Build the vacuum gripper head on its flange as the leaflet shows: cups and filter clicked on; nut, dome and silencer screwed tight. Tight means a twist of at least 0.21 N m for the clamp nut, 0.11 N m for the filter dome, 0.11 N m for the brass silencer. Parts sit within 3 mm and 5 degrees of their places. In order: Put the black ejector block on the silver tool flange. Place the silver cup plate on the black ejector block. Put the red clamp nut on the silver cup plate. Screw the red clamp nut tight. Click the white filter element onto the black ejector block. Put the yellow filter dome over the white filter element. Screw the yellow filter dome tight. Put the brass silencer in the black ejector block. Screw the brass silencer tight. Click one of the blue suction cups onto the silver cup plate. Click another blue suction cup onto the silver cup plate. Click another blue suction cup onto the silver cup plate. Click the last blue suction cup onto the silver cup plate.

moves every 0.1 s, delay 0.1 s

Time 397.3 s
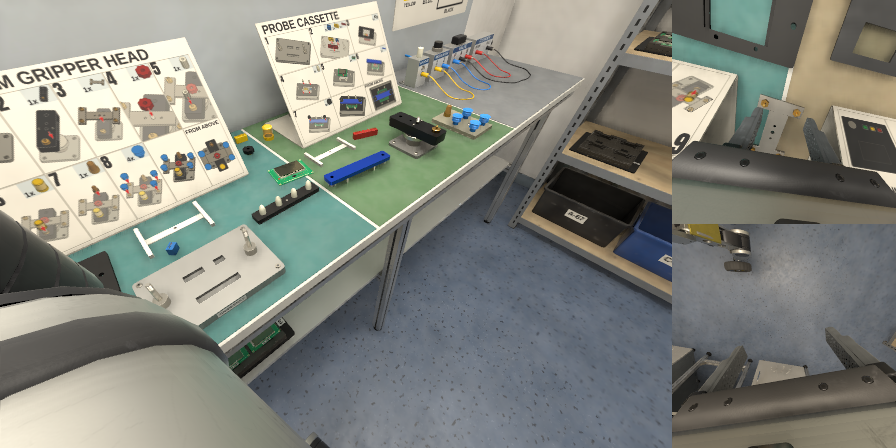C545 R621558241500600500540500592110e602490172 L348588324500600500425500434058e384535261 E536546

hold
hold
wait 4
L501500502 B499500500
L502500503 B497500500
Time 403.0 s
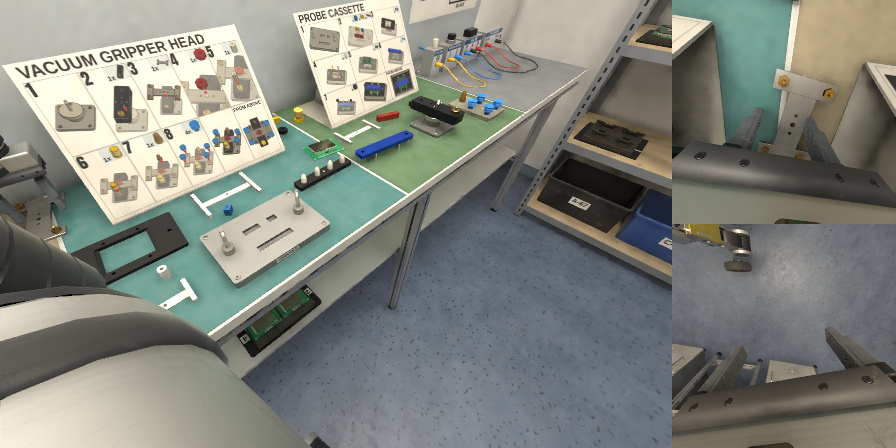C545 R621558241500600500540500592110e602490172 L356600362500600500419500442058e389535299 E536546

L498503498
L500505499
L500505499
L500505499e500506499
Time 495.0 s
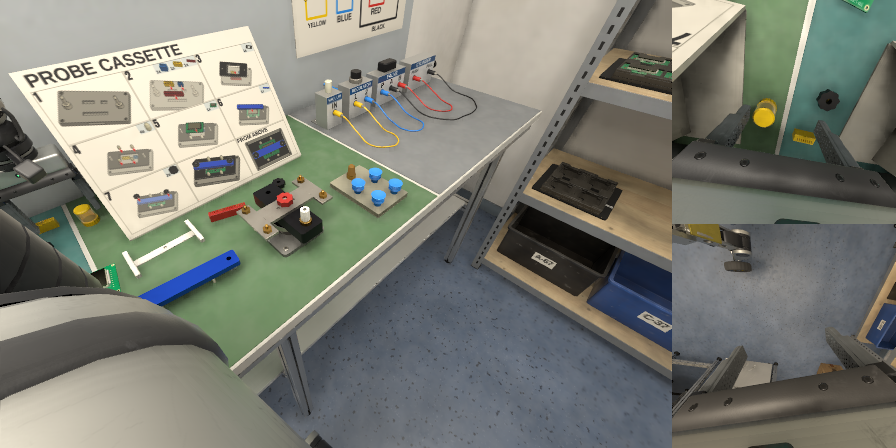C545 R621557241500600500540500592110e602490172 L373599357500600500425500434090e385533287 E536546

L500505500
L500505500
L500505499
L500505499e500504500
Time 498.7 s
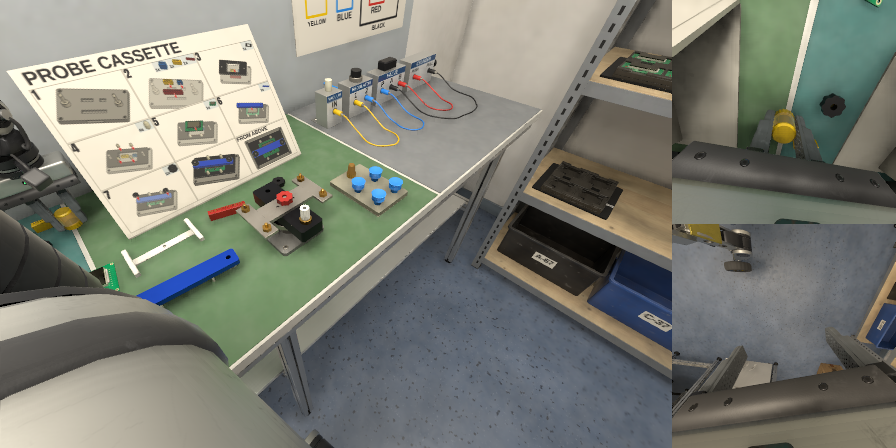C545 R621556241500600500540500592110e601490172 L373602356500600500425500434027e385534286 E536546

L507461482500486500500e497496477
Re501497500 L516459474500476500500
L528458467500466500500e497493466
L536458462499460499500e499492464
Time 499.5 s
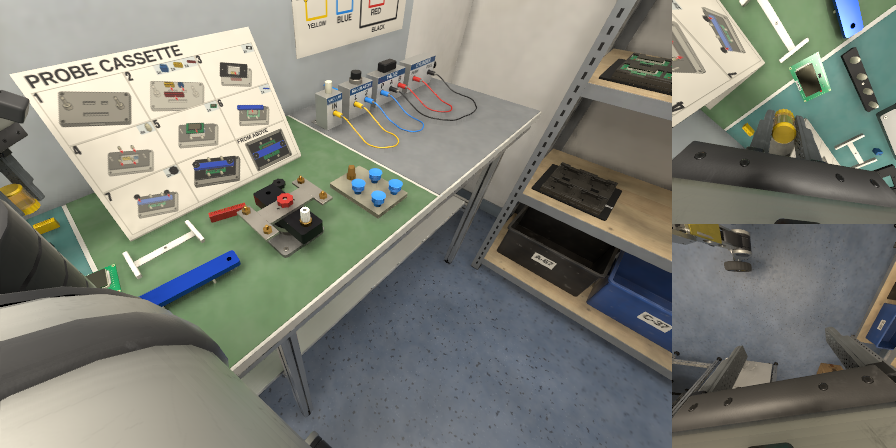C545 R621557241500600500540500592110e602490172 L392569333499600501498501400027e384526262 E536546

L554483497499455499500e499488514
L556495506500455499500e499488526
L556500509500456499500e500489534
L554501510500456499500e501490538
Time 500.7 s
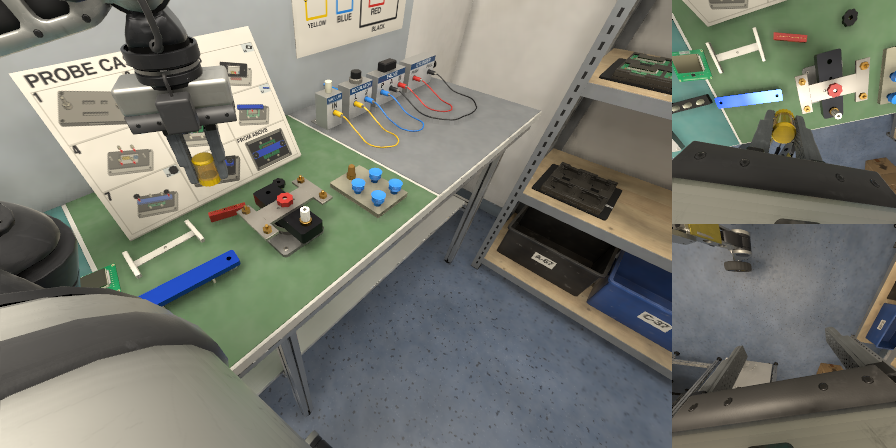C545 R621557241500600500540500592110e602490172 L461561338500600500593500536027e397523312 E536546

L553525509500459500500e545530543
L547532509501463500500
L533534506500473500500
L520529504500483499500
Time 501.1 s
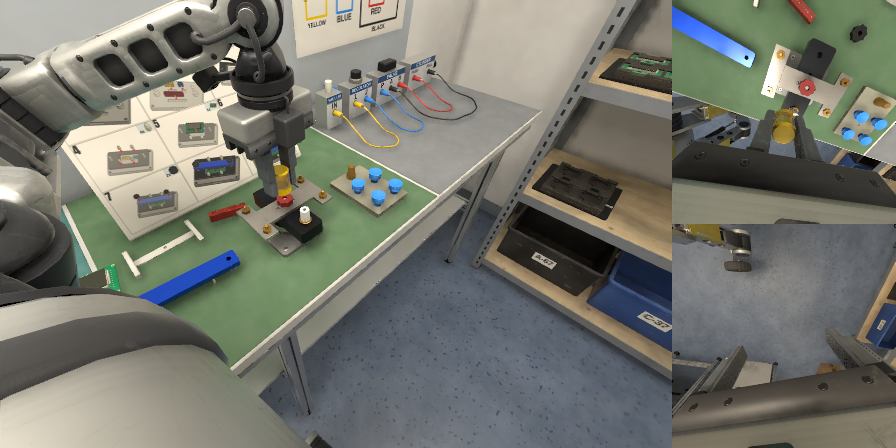C545 R621557241500600500540500592110e601489172 L484571342499600500557500582027e416537331 E536546

L508519503
L502510502
L499504500500499500500
hold
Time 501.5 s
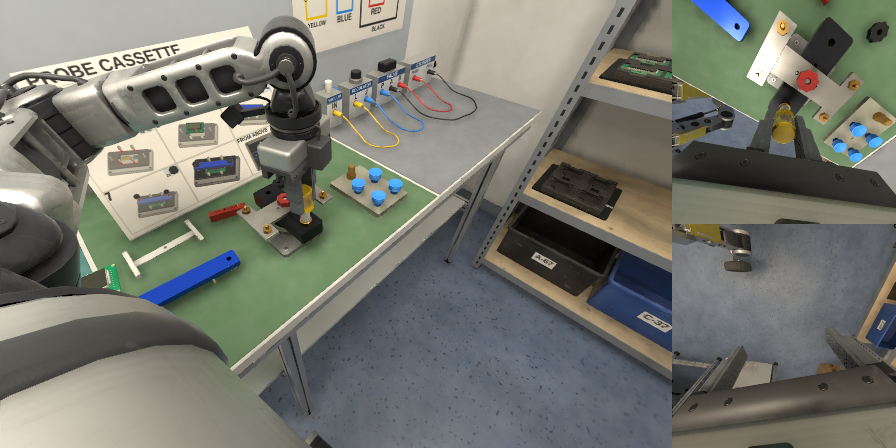C545 R621557241500600500540500592110e601490172 L489579343500600500544500590027e419541333 E536546

hold
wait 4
L500501501
L500503501
L500506501
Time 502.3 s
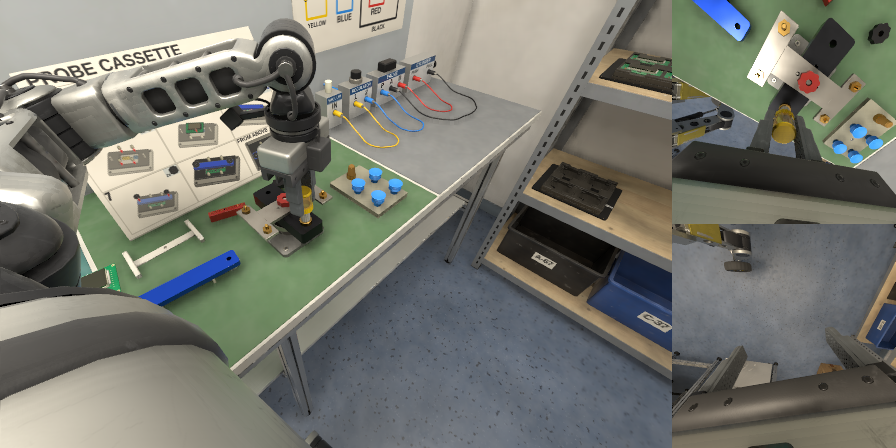C545 R621557241500600500540500592110e601490172 L489580343500600500543500590027e419541333 E536546

L500509501
L500511500
L500512500
L500511500
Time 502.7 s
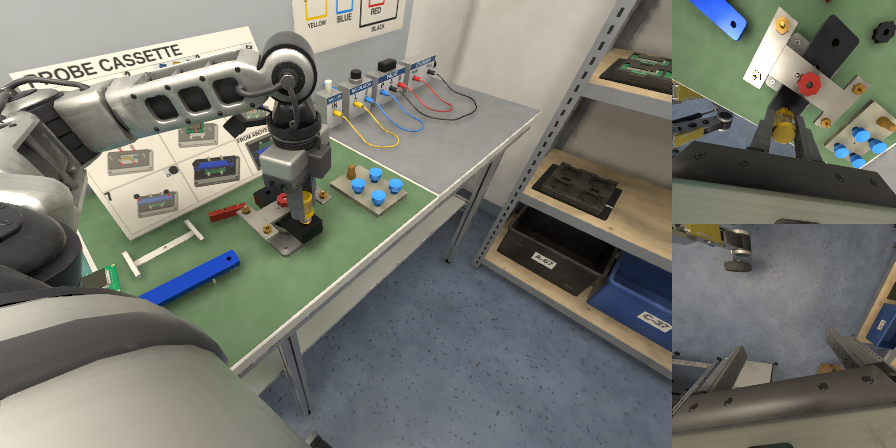C545 R621557241500600500540500592110e601490172 L489583344500600500543500590027e419542332 E536546

L500511500
L500509500
L500506500
hold
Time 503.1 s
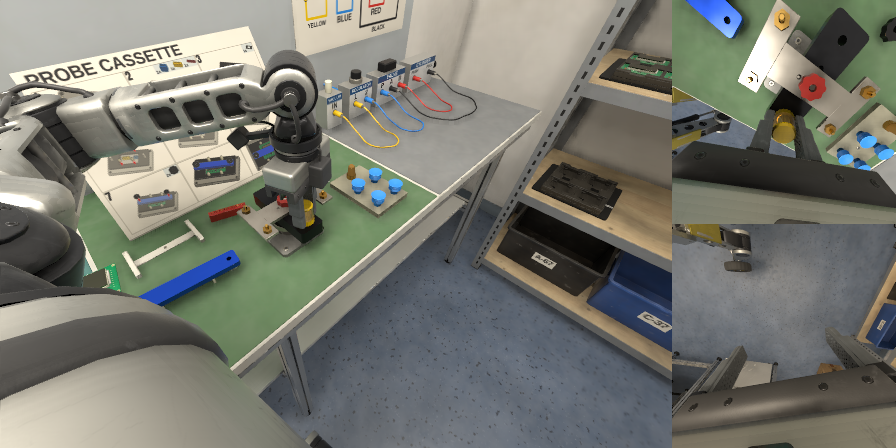C545 R621557241500600500540500592110e601490172 L489587344500600500543500590027e418543332 E536546

hold
L500504500
hold
L500503500
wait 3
L500503500500508500500
L500503500500519500500
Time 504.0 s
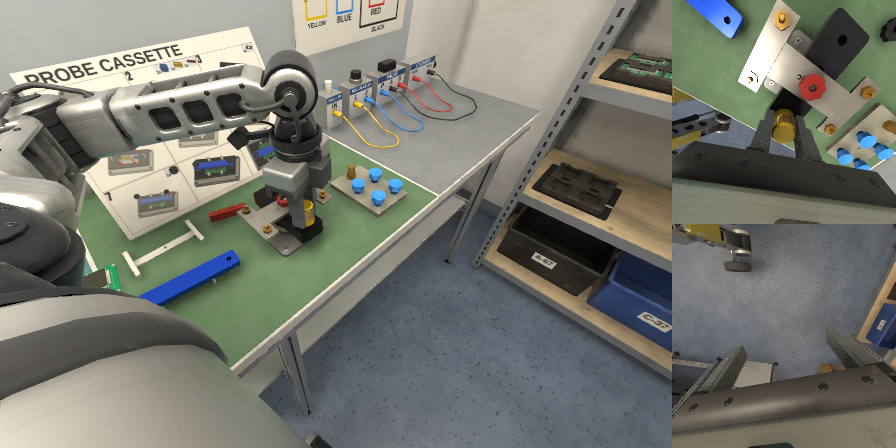C545 R621557241500600500540500592110e601490172 L489587344500600500544500590027e418543332 E536546

L500503500500535500500
L500502500500549500500
L499502500500555500500
L499502500500557500500
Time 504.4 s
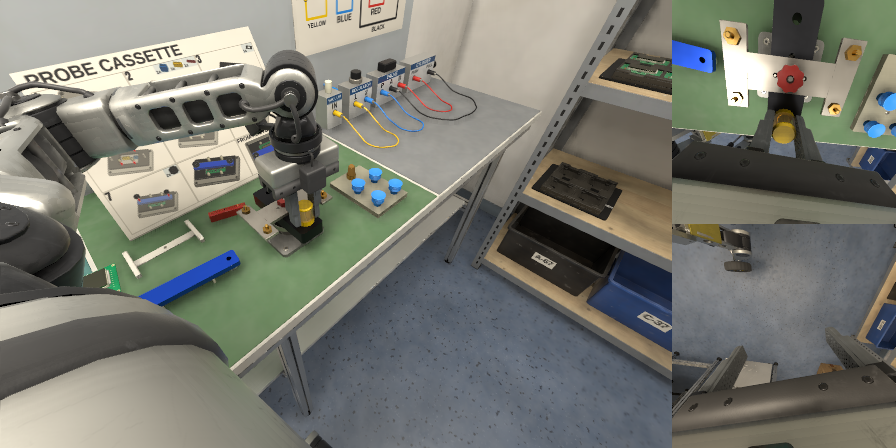C545 R621557241500600500540500592110e601490172 L489587344500600500585500552027e418542332 E536546

L499502499500557500500
L499502499500557500500
L499502499500557500500
L499502499500557500500
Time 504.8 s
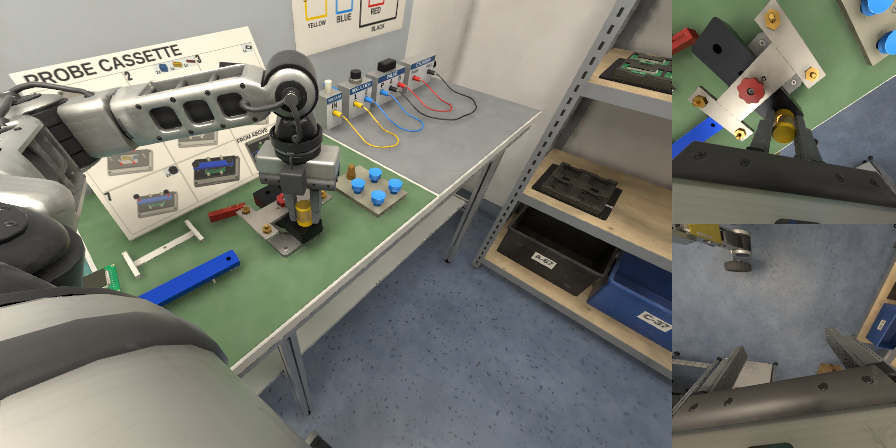C545 R621557241500600500540500592110e601490172 L489587344500600500596500472027e418542332 E536546

L499502499500557500500
L498502499500557500500
L498502499500557500500
L498502500500557500500
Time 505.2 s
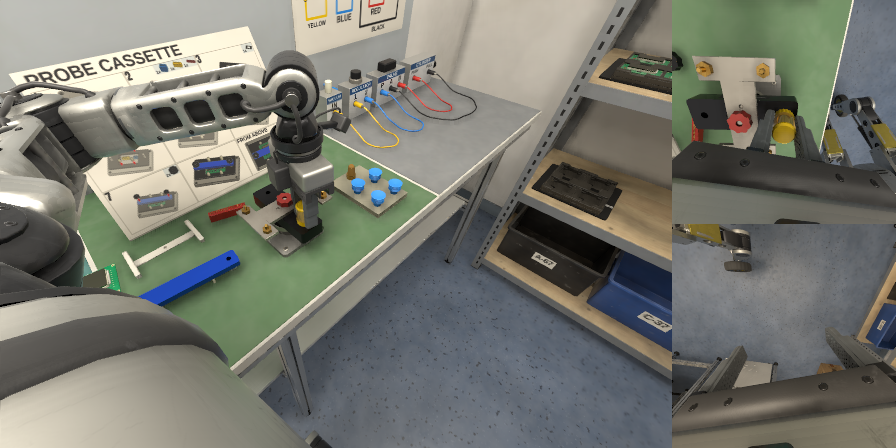C545 R621557241500600500540500592110e601490172 L489587344500600500544500410027e419542332 E536546

L498502500500557500500
L498502500500557500500e496496499
L498502500500557500500
L498502501500556500500
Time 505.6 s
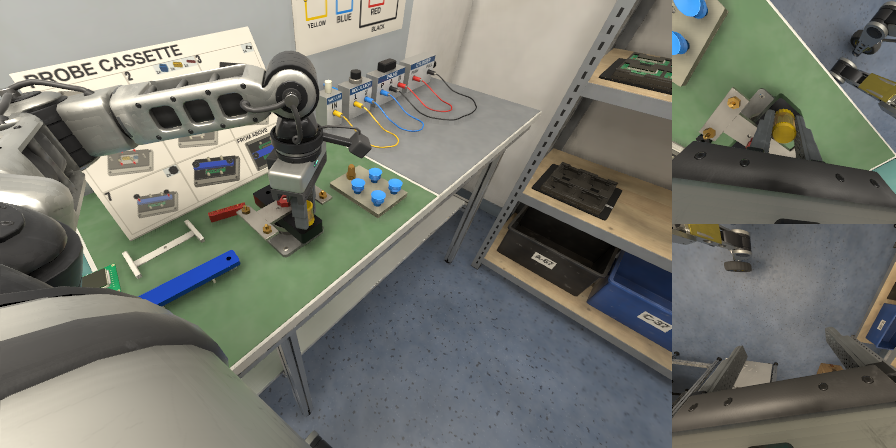C545 R621557241500600500540500592110e601490172 L489587344500600500463500407027e418542332 E536546

L498503501500556500500
L498503501500557500500
L498503501500557500500
L498503501500557500500
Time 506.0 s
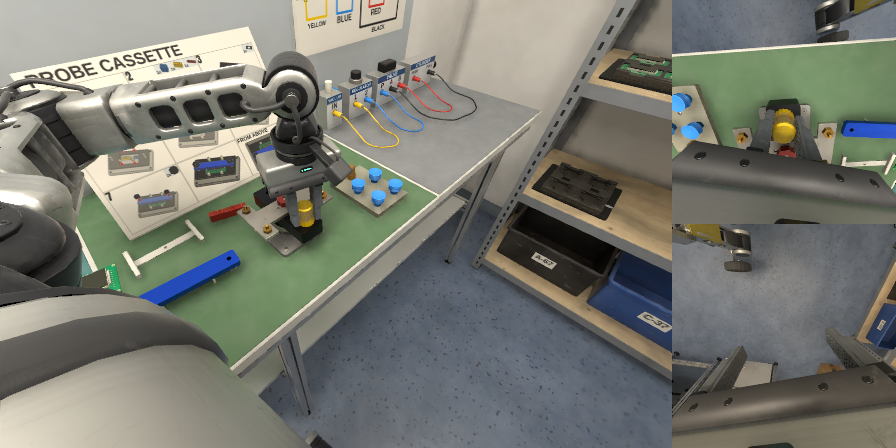C545 R621557241500600500540500592110e601490172 L489588343500600500406500465027e418541333 E536546

L498503502500557500500
L499503502500557500500
L499503502500556500500
L499502501500554500500
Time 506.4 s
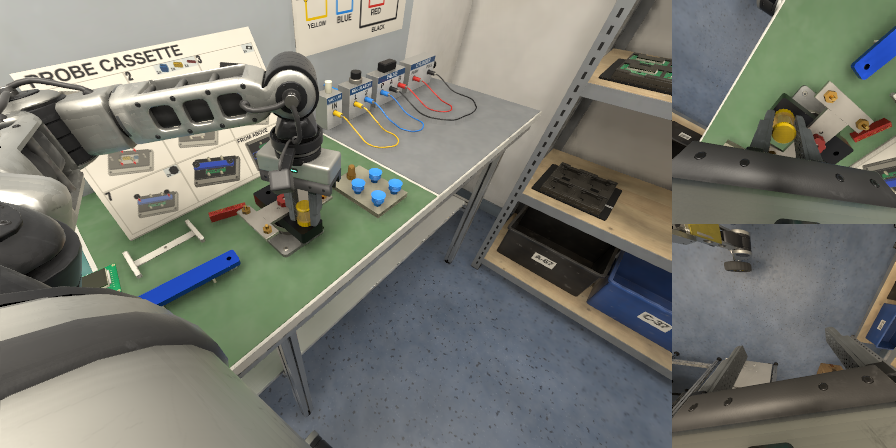C545 R621557241500600500540500592110e601490172 L489588344500600500411500546027e418541333 E536546

L499502501500542500500
L499501501500527500500
L499500501500513500500
L499498501
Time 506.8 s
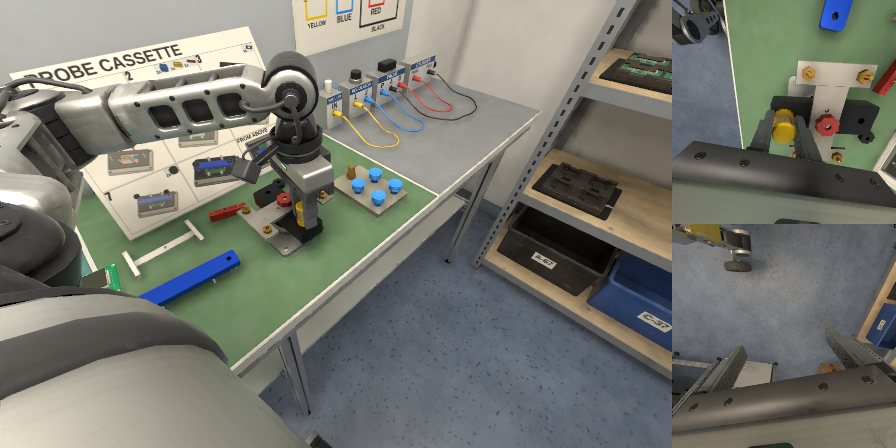C545 R621557241500600500540500592110e601490172 L489588343500600500446500584027e418541332 E536546

L499497501500501500500
hold
hold
L500498501500492500514e500496501
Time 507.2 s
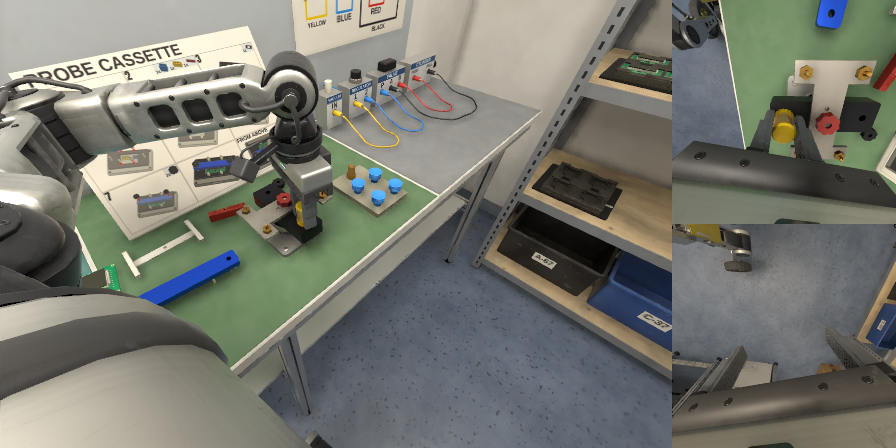C545 R621557241500600500540500592110e601490172 L489587343500600500448500586027e418541332 E536546

L501499501500481500513
L501499501500465500500
L500500500500452500500
L500500500500446500500
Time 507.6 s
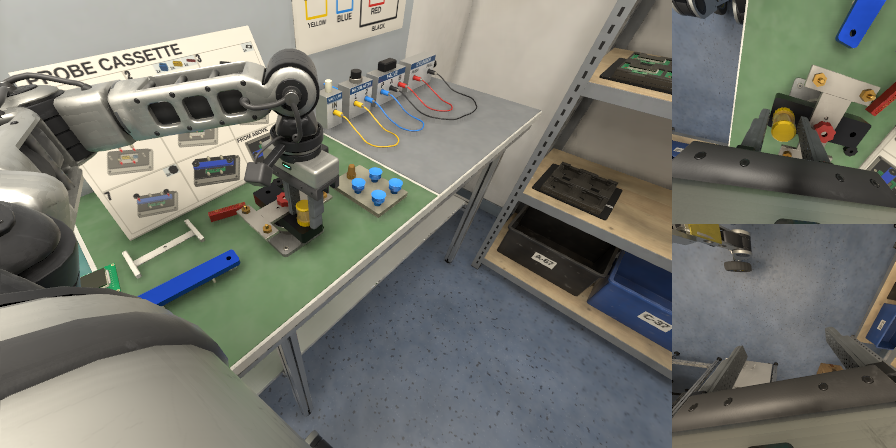C545 R621556241500600500540500592110e601489172 L489587344500600500420500560040e419540333 E536546

L500500500500444500500
L500500500500444500500
L500500500500444500500
L500500500500444500500
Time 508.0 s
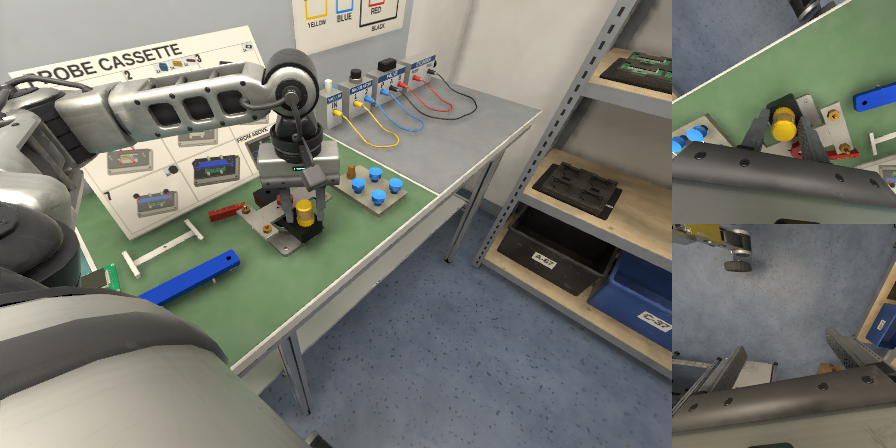C545 R621556241500600500540500592110e601489172 L489587344500600500402500482040e419541332 E536546

L500500500500443500500
L500500500500443500500
L501500500500444500500
L501500500500444500500e499498500
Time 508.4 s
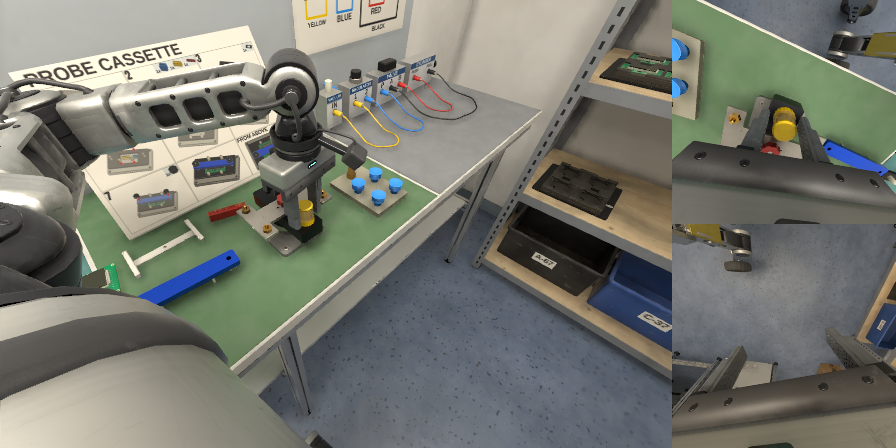C545 R621556241500600500540500592110e601489172 L489587344500600500447500415040e419542332 E536546

L500500499500444500500
L500500499500444500500
L500500500500444500500
L500500500500444500500
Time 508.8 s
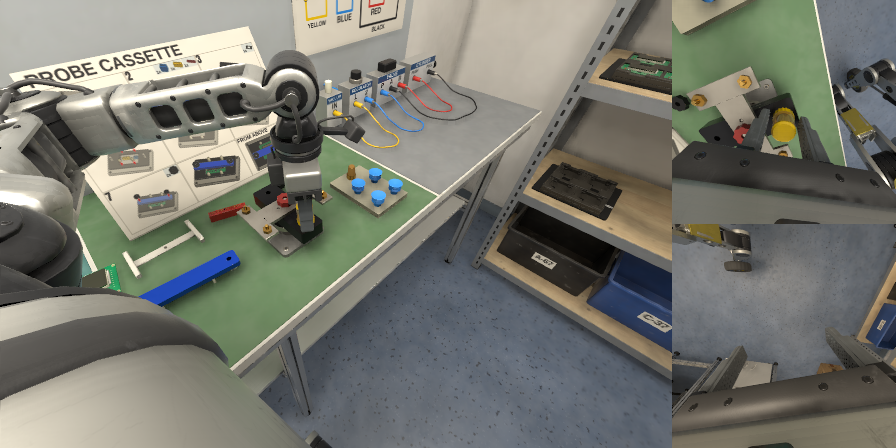C545 R621557241500600500540500592110e601490172 L489587343500600500527500404040e419542332 E536546

L500500500500444500500
L500500500500444500500
L500500500500443500500
L500500500500443500500
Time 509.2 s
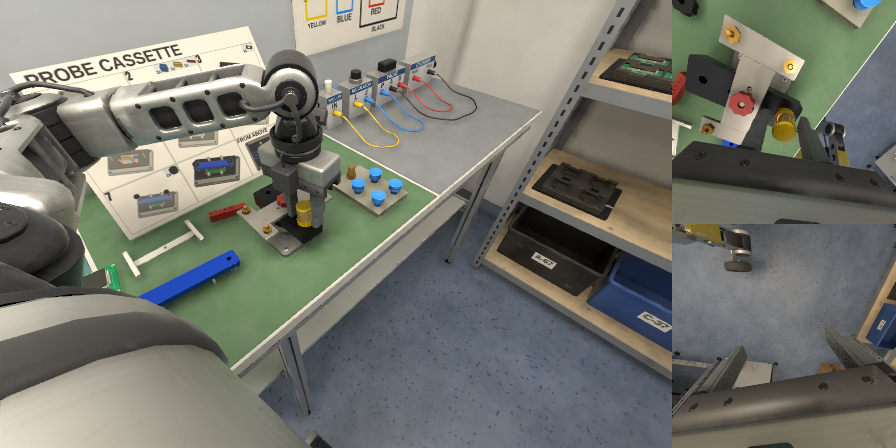C545 R621557241500600500540500592110e601490172 L489587344500600500590500456040e419542332 E536546

L500500500500444500500
L500500500500444500500
L500500500500447500500e501497501
L500500500500459500500
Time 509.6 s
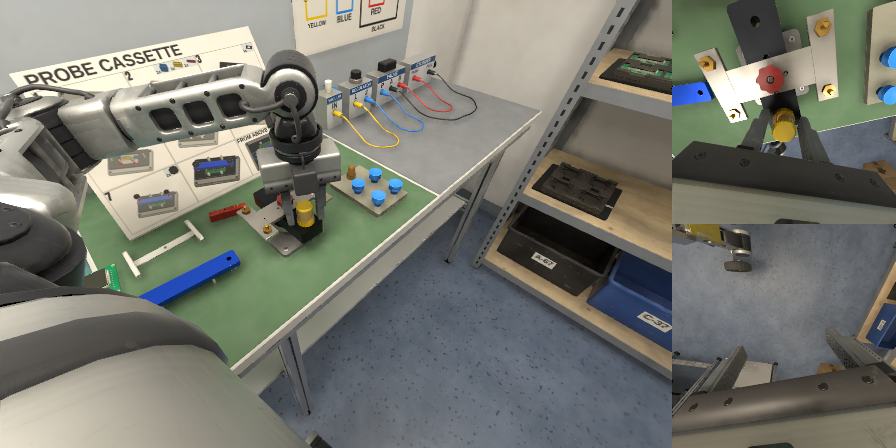C545 R621557241500600500540500592110e601490172 L489587344500600500593499536040e419543332 E536546

L500500500500475500460
L499501500499495500500
L500501500499514500500
L500501500500534501500
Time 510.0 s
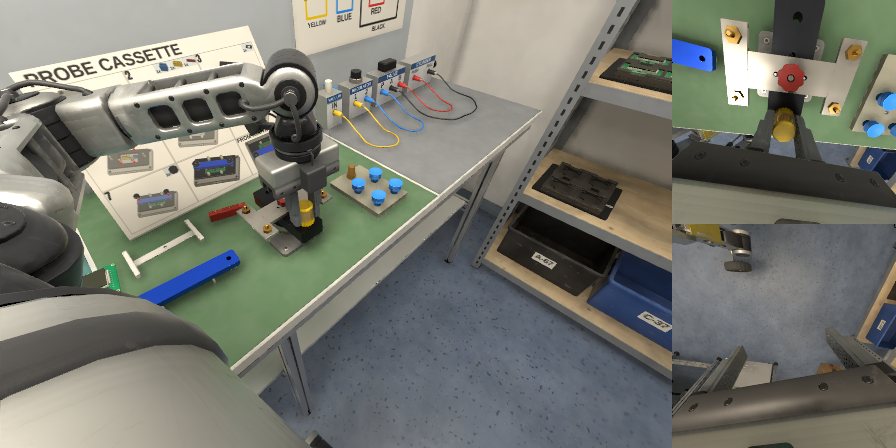C545 R621556241500600500540500592110e601489172 L489587344501600500581500559027e418542332 E536546

L500501500500548500500
L500501500500555500500
L500501500500556500500
L500501500500556500500
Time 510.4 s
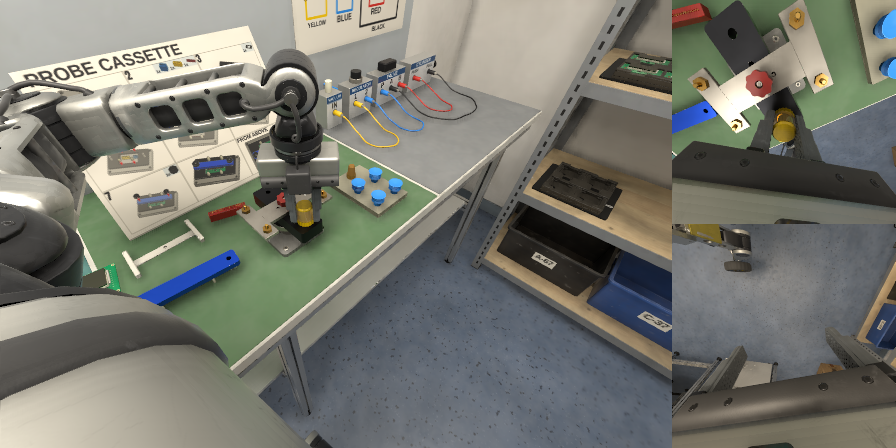C545 R621556241500600500540500592110e601489172 L489587344500600500600500492027e419542332 E536546

L500501500500556500500
L500501500500557500500
L500501501500557500500
L500501501500556500500
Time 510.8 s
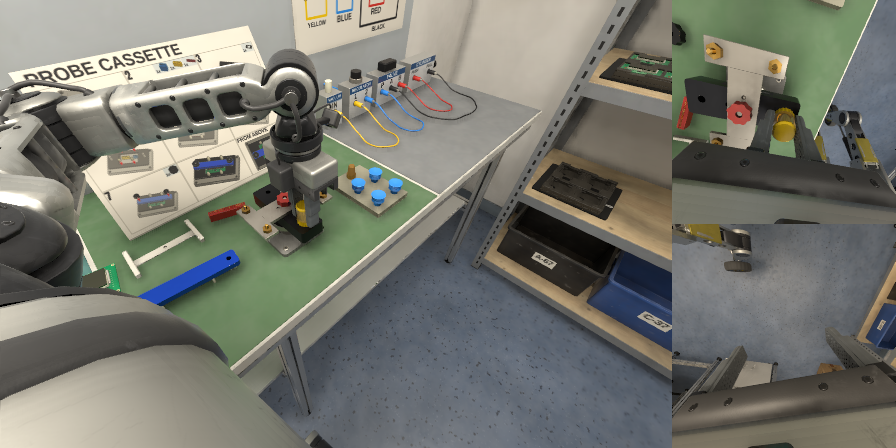C545 R621556241500600500540500592110e601489172 L489587344500600500561500421027e419542332 E536546

L500501501500556500500
L500501501500556500500
L500501501500556500500
L500500501500556500500e498497500
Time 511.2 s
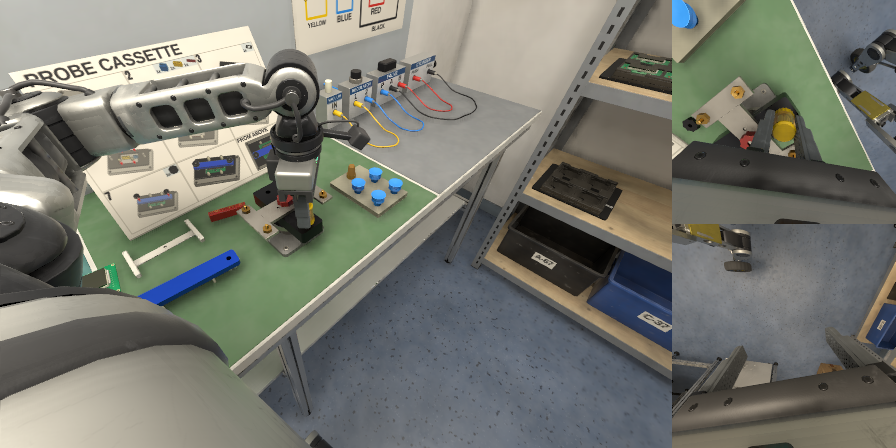C545 R621556241500600500540500592110e601489172 L489587344500600500483500401027e419542332 E536546

L500500500500557500500
L500500501500557500500
L500500501500556500500
L500500501500556499500
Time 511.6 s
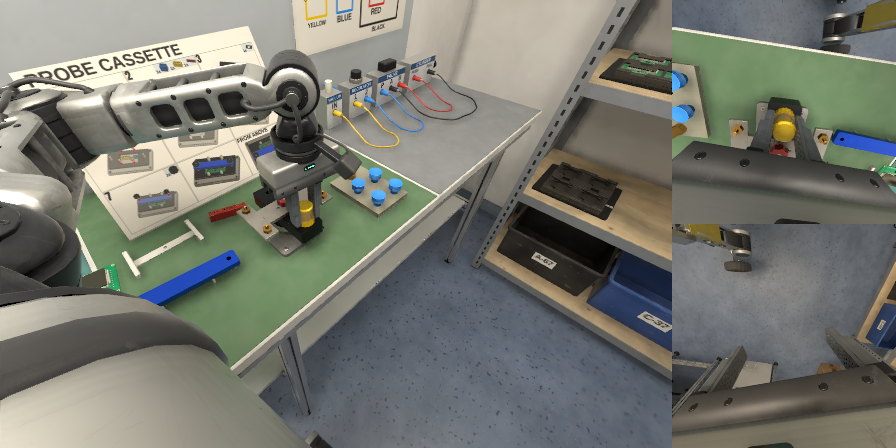C545 R621557241500600500540500592110e601489172 L489587344500600500415500447027e419541333 E536546

L500500501500556500500
L500500501500556500500
L500500501500556499500
L500500501500556500500
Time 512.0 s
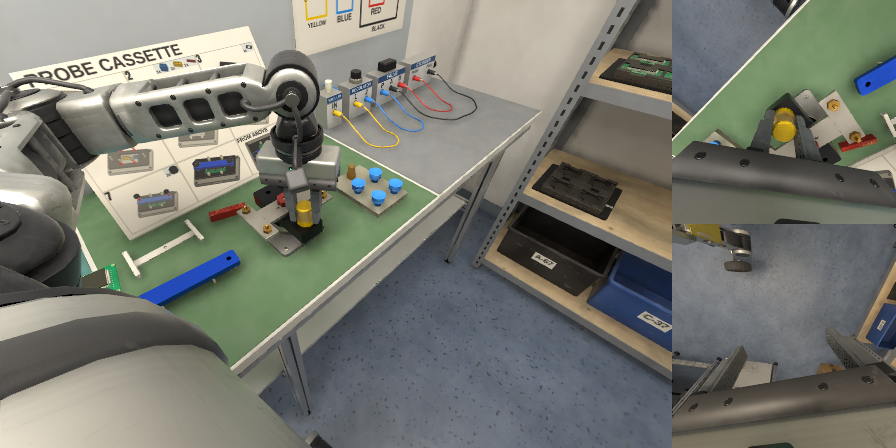C545 R621557241500600500540500592110e601490172 L489587344500600500404500527027e419541333 E536546

L500500501500554500500
L500500500500542500500
L500500500500525500514e498496500
L500500500500505500500
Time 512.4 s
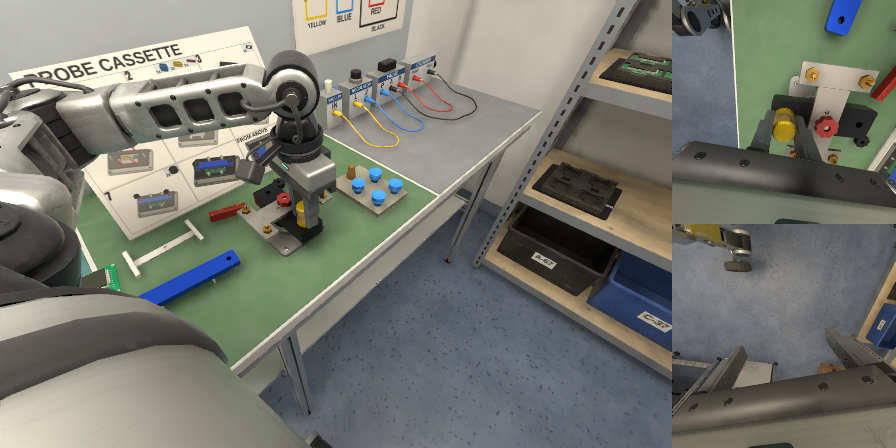C545 R621557241500600500540500592110e601490172 L489587344500600500442500582027e419541332 E536546

L500500500500486500500
L500500500500466500500
L500500500500452500500
L500500500500445500500
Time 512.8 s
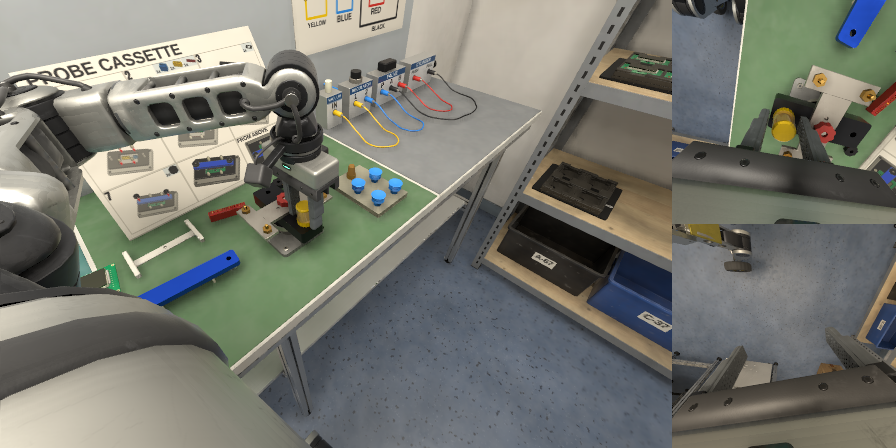C545 R621557241500600500540500592110e601489172 L489587344500600500420500560041e418540332 E536546

L500500500500444500500
L500500500500444500500
L500500500500444500500
L500500501500443500500
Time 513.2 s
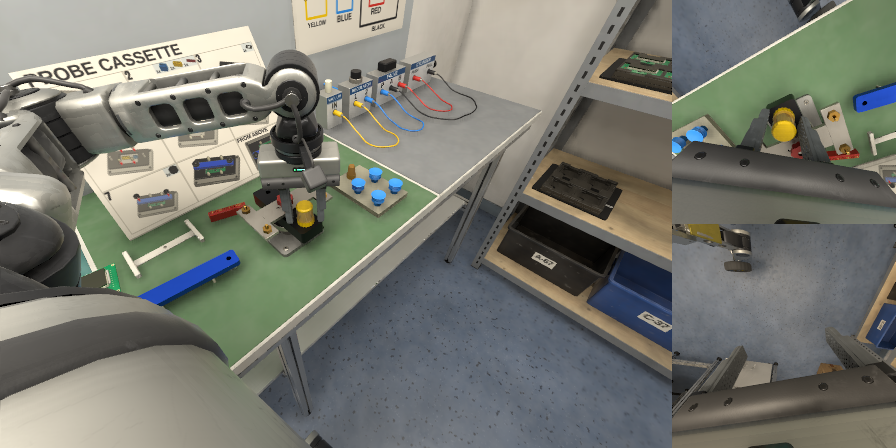C545 R621557241500600500540500592110e601489172 L489587344500600500402500482041e419541332 E536546

L500500501500443500500
L500500500500444500500
L500500499500444500500
L501500500500444500500e498497500
